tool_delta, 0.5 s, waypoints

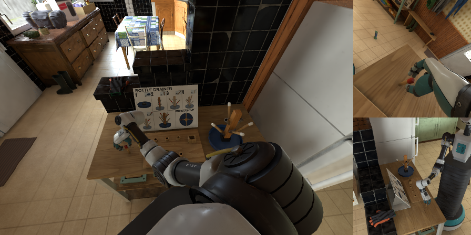R -297 694 388, 0 100 0, -94 0 -35, 25, tips 15 27 125, 24 66 126, 7 68 125, -10 40 66, -21 39 59. Base. Head -42 48. Camera 777, 0 75 66, 100 0 0

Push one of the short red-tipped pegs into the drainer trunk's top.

R500500514500500500481t500510500i500488500m500492500r500500500l500500500 B500500500 E500500
